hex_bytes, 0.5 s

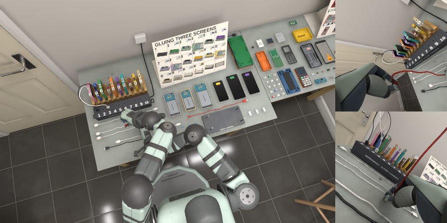R -123 1225 223, -32 92 24, -17 -31 94, 0, tips 12 34 105, 14 44 106, 5 37 57, -8 35 51. L -151 941 204, -30 91 -28, 70 0 -72, 0, tips 13 -32 104, 14 -47 105, 6 -38 52, -8 -36 47. Base. Camera 1253, 2 96 26, 100 -2 0

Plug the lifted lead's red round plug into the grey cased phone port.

800800800800800800FFF7FF7CD80D7F88448108007FE8278007F381C800800800800800800FFD7EA8028018018117E9800800800800800800800800800
